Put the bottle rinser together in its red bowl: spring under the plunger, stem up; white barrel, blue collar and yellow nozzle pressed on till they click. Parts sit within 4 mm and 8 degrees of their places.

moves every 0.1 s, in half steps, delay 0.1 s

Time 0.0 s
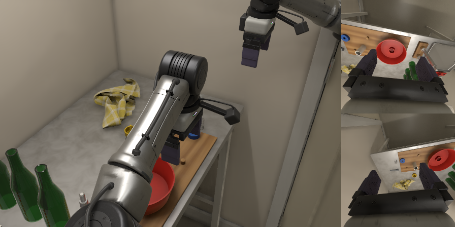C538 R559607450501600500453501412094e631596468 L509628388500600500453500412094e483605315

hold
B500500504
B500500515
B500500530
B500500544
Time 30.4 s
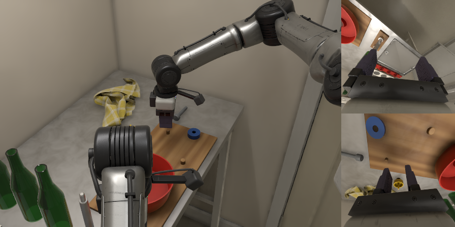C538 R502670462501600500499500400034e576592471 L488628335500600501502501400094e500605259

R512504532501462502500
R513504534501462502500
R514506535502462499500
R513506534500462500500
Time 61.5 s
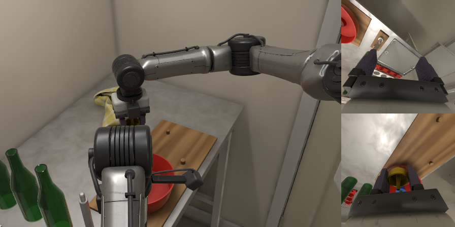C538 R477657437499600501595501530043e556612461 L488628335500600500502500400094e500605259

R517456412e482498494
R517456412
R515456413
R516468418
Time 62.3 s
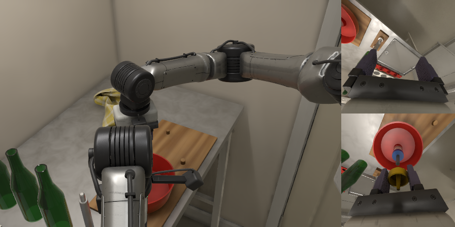C538 R483646409499600501595501530043e548615457 L488628335500600500502500400094e500606259

R498508501
R500504500
hold
hold
R500508503
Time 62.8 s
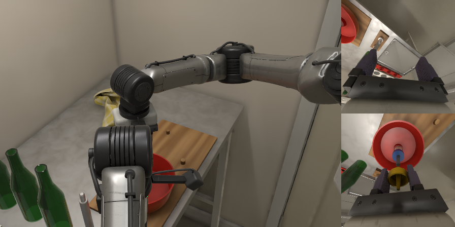C538 R483647408499600501595501530043e548615456 L488628335500600501502500400094e500606259

R500514503
R501516502
R500516500
R500512500
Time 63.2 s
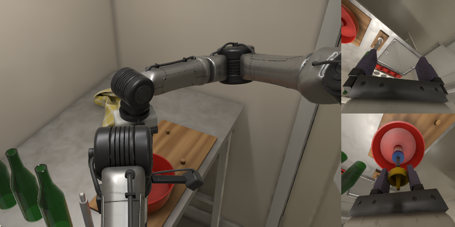C538 R483650409499600501595501530043e549616456 L488628335500600500502500400094e500606259

R500506500
R500502500
hold
hold
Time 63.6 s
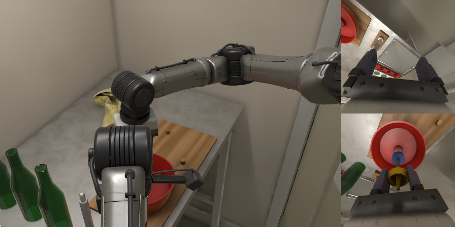C538 R483651409499600501595501530043e549617456 L488628335500600501502500400094e500606259

R500508500
R500514500
R500518500
R500516500
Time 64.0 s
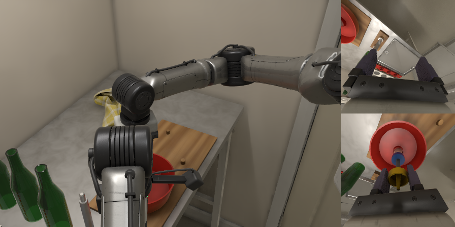C538 R483654409499600501595501530043e549617456 L488627335500600501502501400094e500606259

R502516499
R503516500
R501518502
R500520500
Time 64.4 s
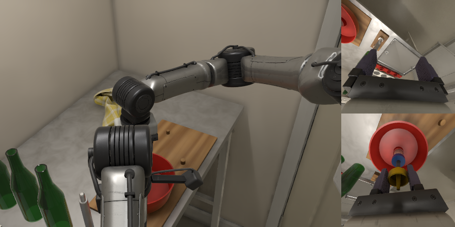C538 R483656409499600501595501530043e550618456 L488627335500600501502501400094e500606259

hold
hold
R503506497
R502496499
